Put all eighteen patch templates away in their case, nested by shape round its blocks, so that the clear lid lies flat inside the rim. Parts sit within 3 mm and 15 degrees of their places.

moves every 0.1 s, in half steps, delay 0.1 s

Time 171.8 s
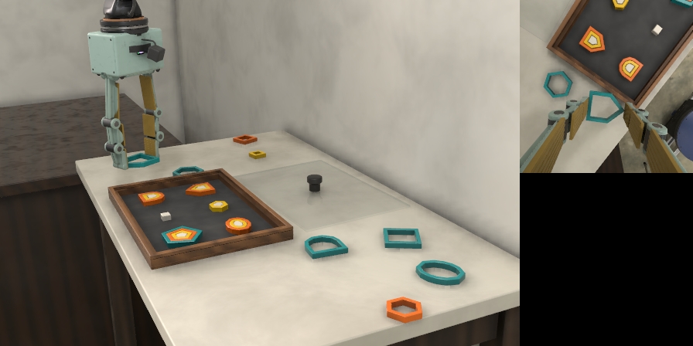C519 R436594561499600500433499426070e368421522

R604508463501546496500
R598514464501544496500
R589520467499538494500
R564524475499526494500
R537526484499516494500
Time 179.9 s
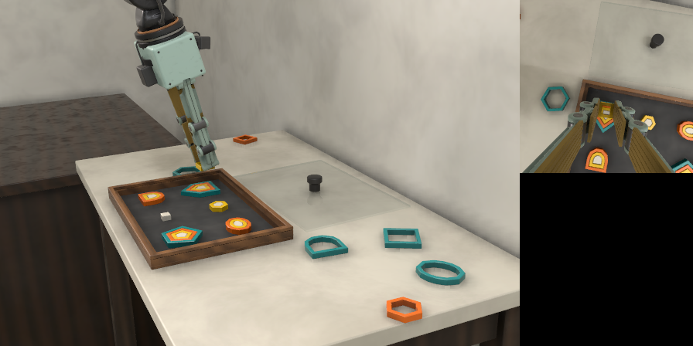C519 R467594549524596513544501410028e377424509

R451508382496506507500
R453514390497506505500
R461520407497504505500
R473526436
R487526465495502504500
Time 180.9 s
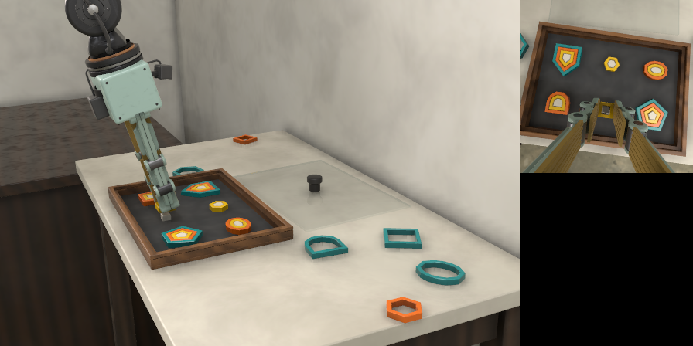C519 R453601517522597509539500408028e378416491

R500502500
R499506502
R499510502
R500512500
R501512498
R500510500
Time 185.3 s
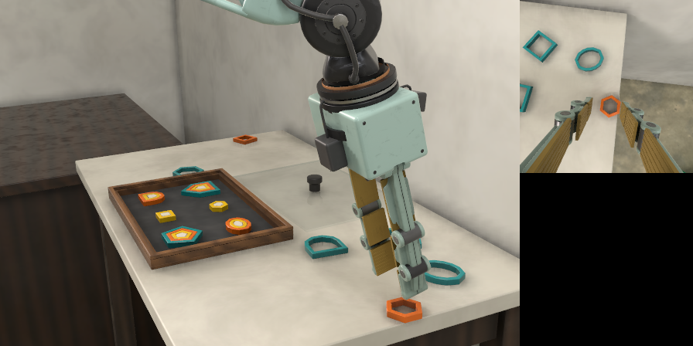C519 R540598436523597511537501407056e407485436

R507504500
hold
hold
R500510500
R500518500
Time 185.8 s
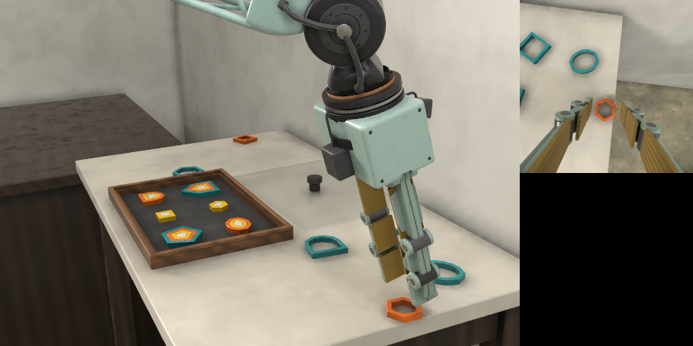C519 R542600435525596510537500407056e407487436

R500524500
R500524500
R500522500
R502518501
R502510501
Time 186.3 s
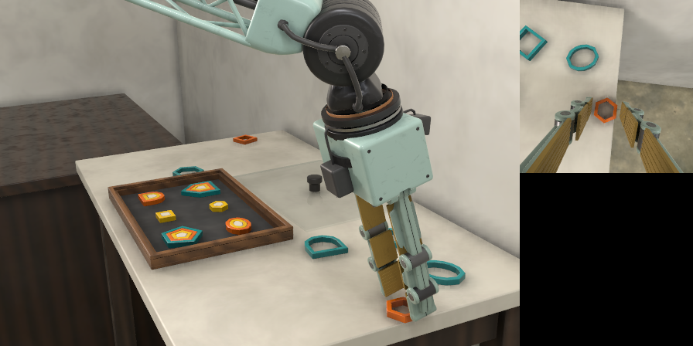C519 R542606435525596510537500407056e408490436

hold
hold
R500500500500500500476
hold
hold
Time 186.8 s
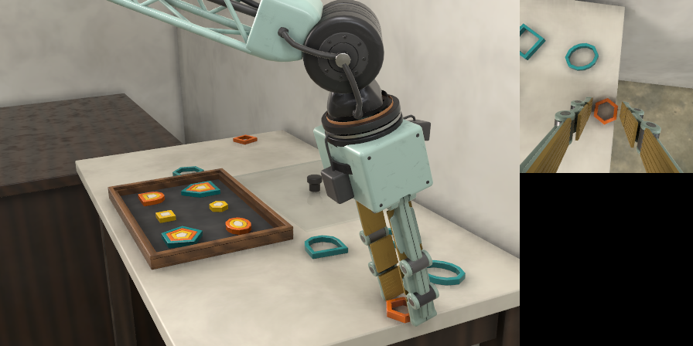C519 R542607435525596510537500407056e408492436

hold
hold
hold
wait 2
R500484500
R499468502
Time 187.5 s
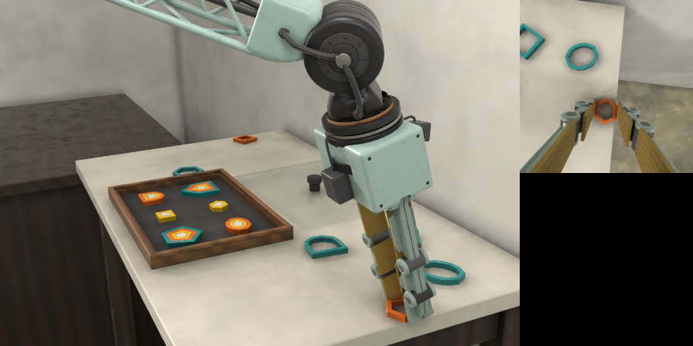C519 R542607435525596510537500407043e408492436

R494448506500502500500
R487444516
R469454540499506502500
R453470565499510502500
R437486585499514502500
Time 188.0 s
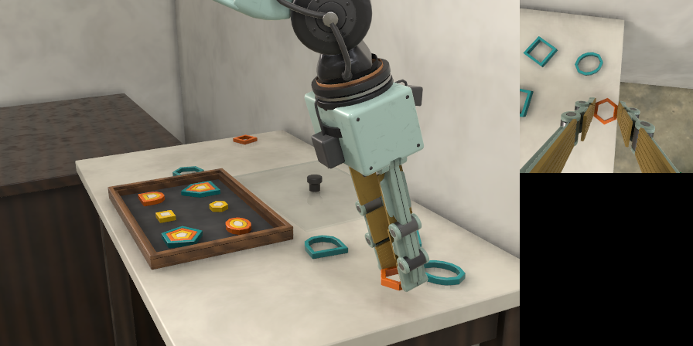C519 R539596439527596510534500406043e406474438

R426492597499516504500
R422498604499516504500
R422500607498514506500
R423500605498514506500
R423500605500516507500
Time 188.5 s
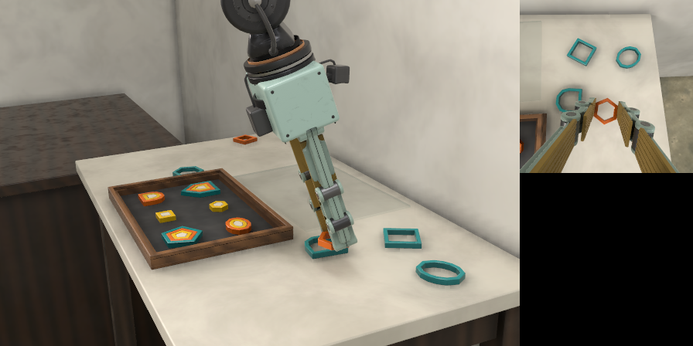C519 R520594466530595506520500402043e399445456

R422500604501516506500
R424500604499516504500
R424500604499516504500
R423500605499516504500
R423502605499516504500
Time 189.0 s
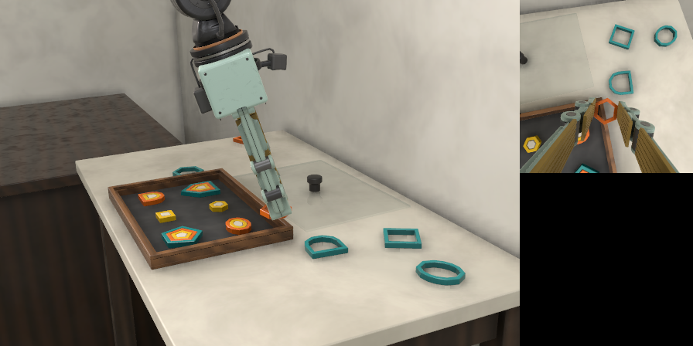C519 R500594494529596501505500400043e391432477

R424504604501516503500
R428512599501514503500
R435516591501514503500
R453522567501510503500
R471526541501506503500
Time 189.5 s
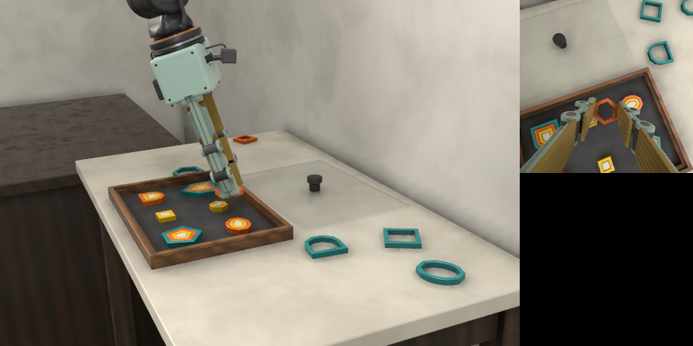C519 R480596522529596497490500400043e382426498

R486522517
R494516506
hold
hold
hold
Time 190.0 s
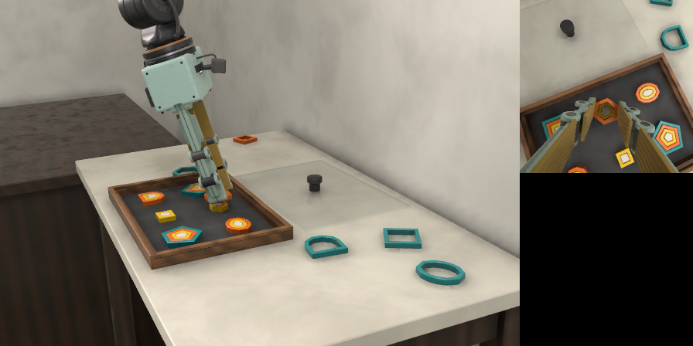C519 R476600527528596496488500401043e382429502

R500504500
R500506500
R500510500
R500510500
R500512500
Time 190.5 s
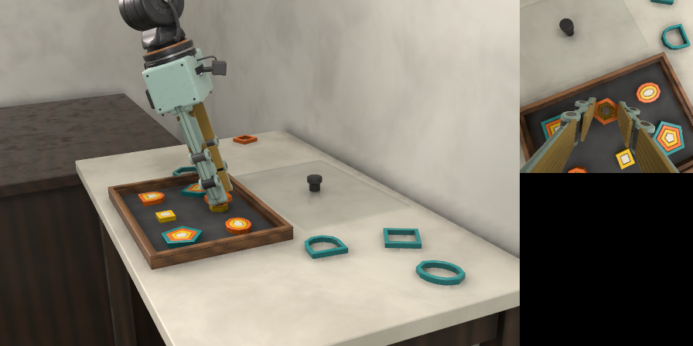C519 R476601527528596497488500401043e382430503

R500512500
R500510500
R500510500
R500506500
R500504500
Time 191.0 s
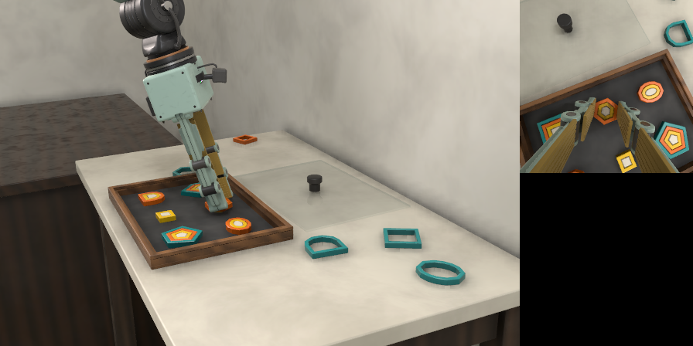C519 R476605527528596497487500401043e383432503

hold
hold
R500500500500500500514
R500500500500500500507
hold
hold
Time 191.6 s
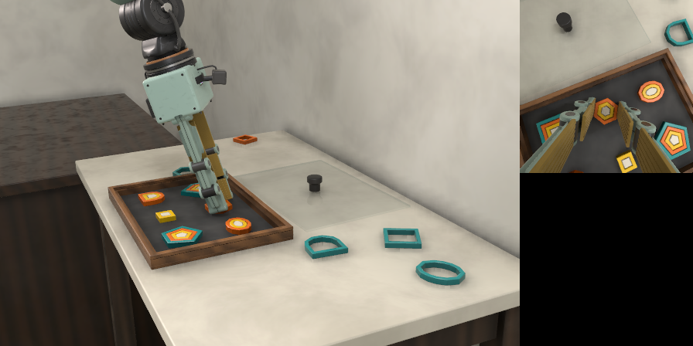C519 R476605527528596497487500401051e383432503

hold
hold
R500498500
R500488500
R500474500
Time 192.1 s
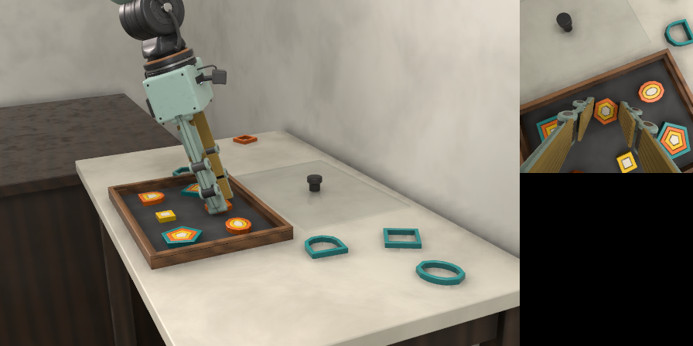C519 R476605527528596497487500401051e383432503

R505458496499498502504
R513452487501496503510
R534464467499492504500
R556478448498486506519
R573492433499482509500
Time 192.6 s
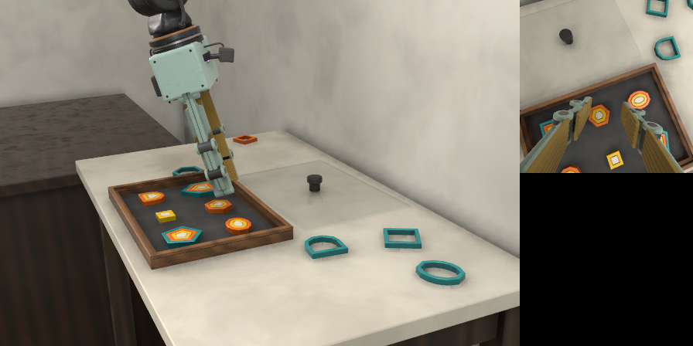C519 R481595522526596497492499400064e382427499

R582496423499478509500
R586502418500476507500
R586506418501476506500
R584512419501476506500
R585518422501478503504
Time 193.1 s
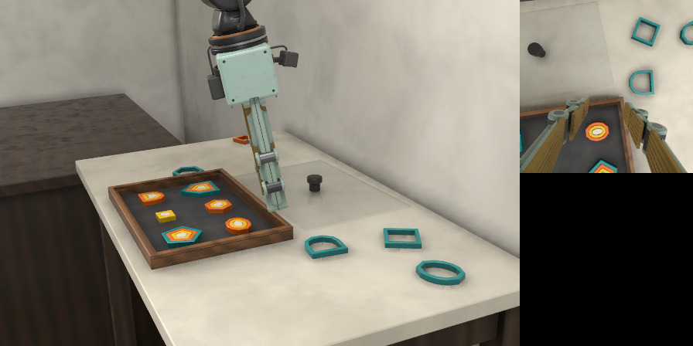C519 R503594501517599501514499401070e393440482

R576524428501480503500
R564524439502482501500
R544520459501490498500
R523516479501496496500
R509506494499498494500
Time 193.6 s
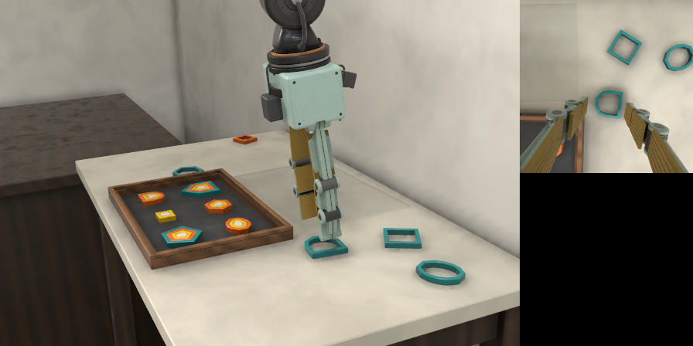C519 R519600485511599505529501404074e403464469

hold
hold
R500500500498500499503
R500500500500500500503
R500502500500502500496
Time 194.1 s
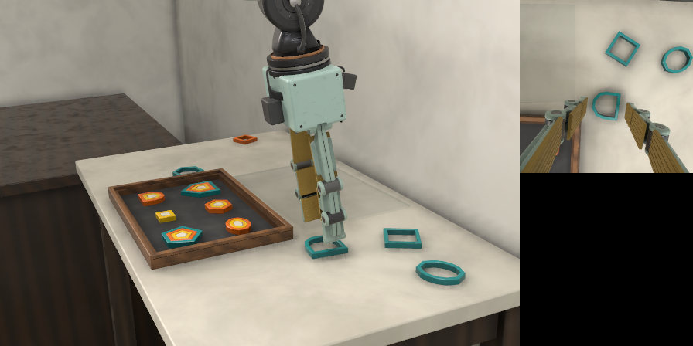C519 R519600485513599504530500405077e403464468

hold
hold
R499508502
R499516502
R500524500
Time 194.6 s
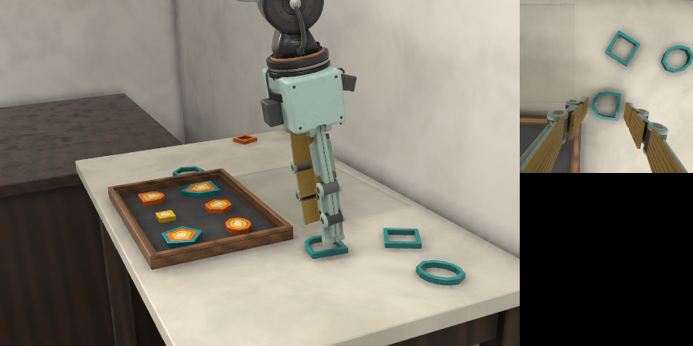C519 R519601485513599504529500404072e403465468

R500526500
R500522500
R500518500
R500510500
R500504500
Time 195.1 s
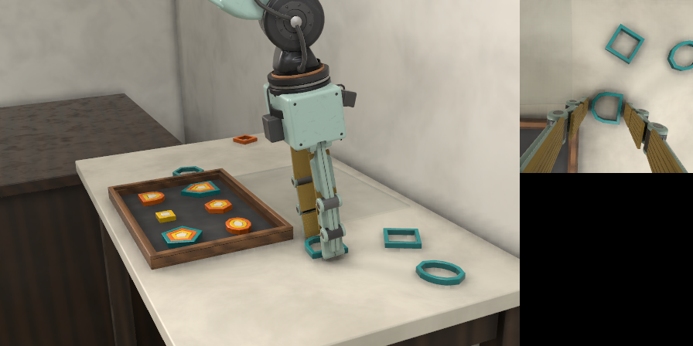C519 R519607485513599504529500404072e404469469

hold
R500500500500500500476
hold
hold
hold
hold
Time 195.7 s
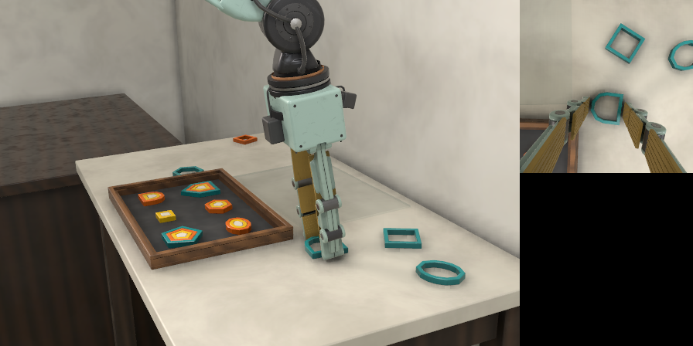C519 R519607485513599504529500404067e404469469

hold
hold
hold
R500484500
R499468502
R492448504500502500500
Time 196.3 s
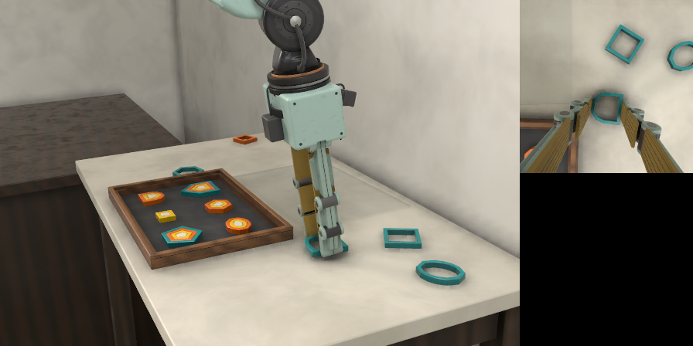C519 R520605485513599504529500404058e404468469

R483446511500508500500
R460454528499522502500
R436470546499536502500
R416488562499546502500
R403494570498550503500
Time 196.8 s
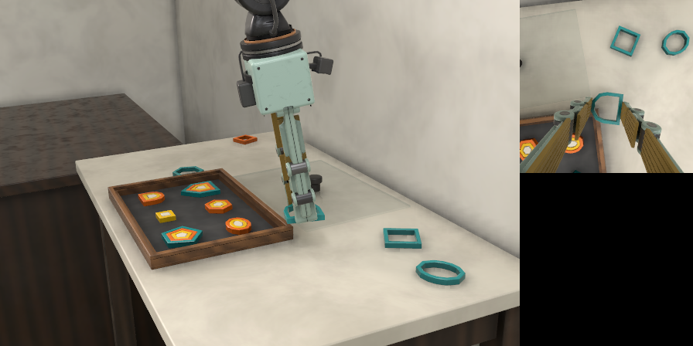C519 R509594493516599502509501400058e399450473

R399500573498554506500
R397500573498554506500
R397500573498554506500
R398500574499554504500
R401502574501556506500
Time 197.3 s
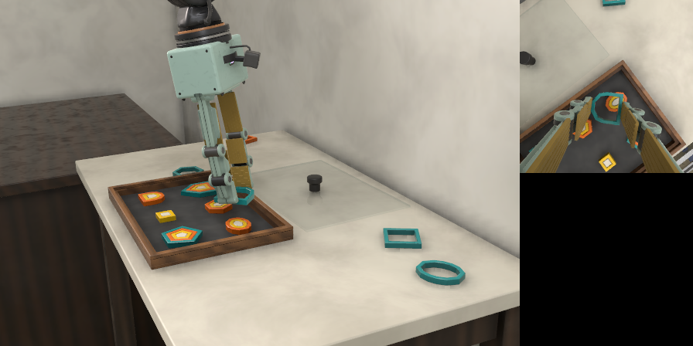C519 R485594511515599495464501407058e387431490

R399500573500556507500
R399502573498554506500
R399504573499554504500
R404512569499552504500
R414520561499548504500
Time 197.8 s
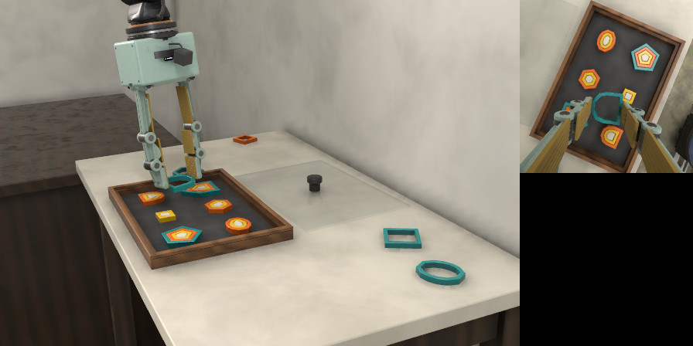C519 R455595532510599489419502441058e377423508

R439524546499534504500
R464524529502520504500
R485520512
R496516502
R500508500
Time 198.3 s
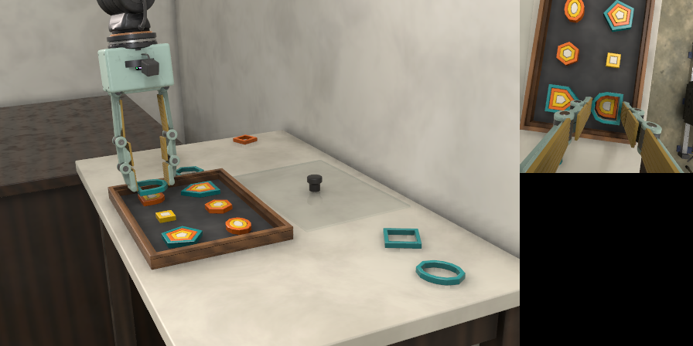C519 R443600541506599487408500461058e373424517

hold
hold
R500504500500502500500
R500506500
R500510500
R500510500
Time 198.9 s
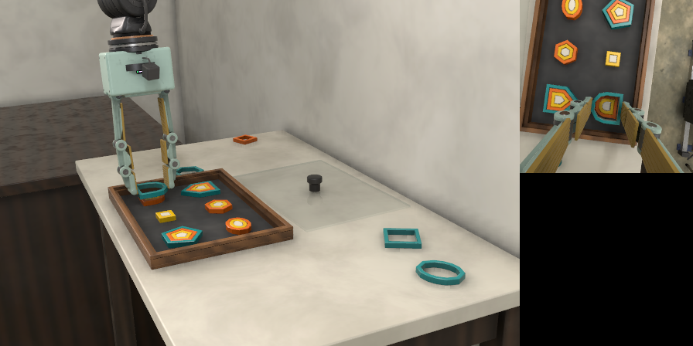C519 R443601541505599487408500461058e373426517

R500512500
R500512500
R500510500
R500510500
R500506500
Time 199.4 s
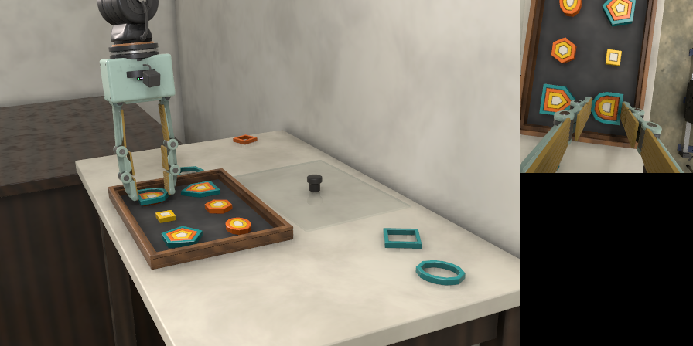C519 R443605541505599487408500461058e374428518

R500506500
hold
hold
hold
R500500500500500500515
R500500500500500500507
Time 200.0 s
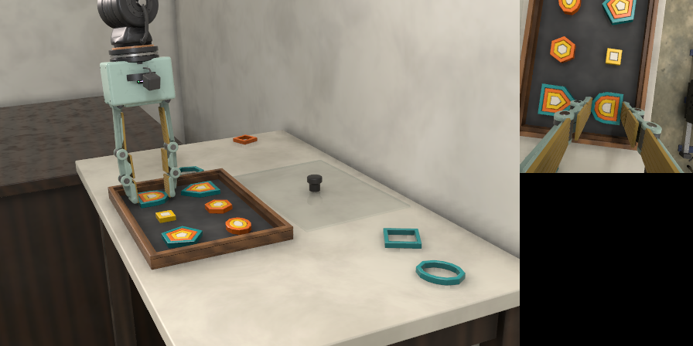C519 R443606541505599487408500461058e375429518

hold
hold
hold
hold
R500492500
R500480500
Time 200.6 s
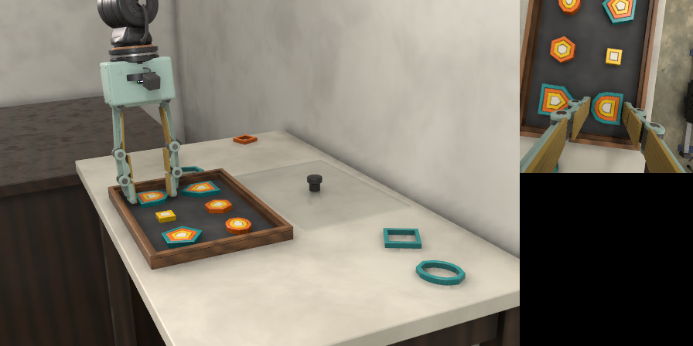C519 R443606541505599487408500461065e375428518

R502462504500498500500
R505450511500494500500
R512452532502482501494
R526468563504466501500
R539484590506450499490
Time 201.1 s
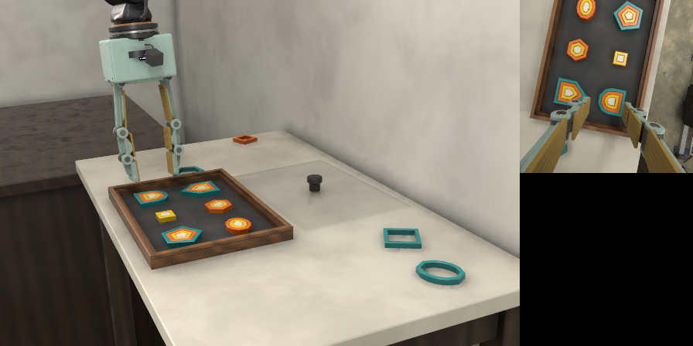C519 R445595546507599490412501452065e372422517

R544494608507440497500
R549500618509436494500
R550502620508434491500
R550500620509432489500
R551502622509432487500
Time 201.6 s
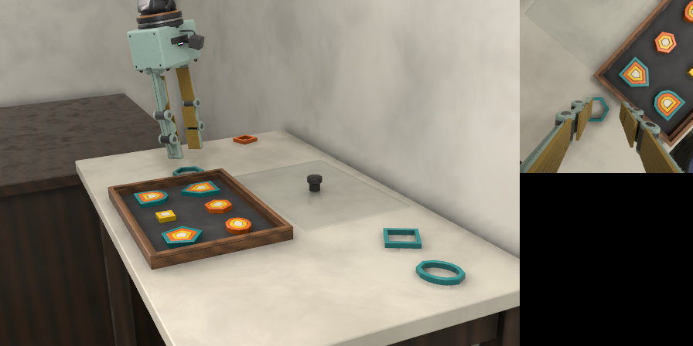C519 R458593576512599499452505412055e371432527

R552504621508434484500
R552502621509434482500
R552502621509434479500
R552504621507434478500
R551508622505436477500
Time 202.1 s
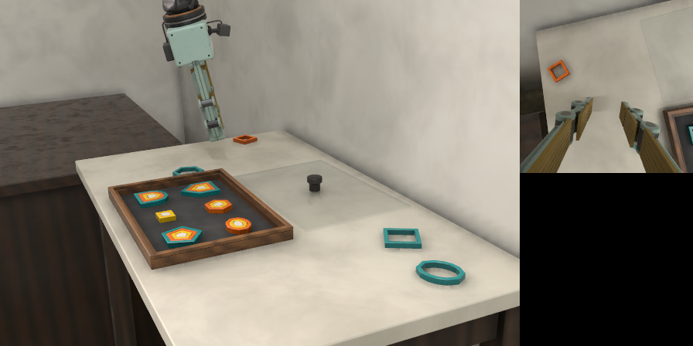C519 R472593608520597513514510401055e372449538

R551516622505436474500
R548524616505440474500
R545526602505448474500
R535522578507460478500
R521518548505476484500
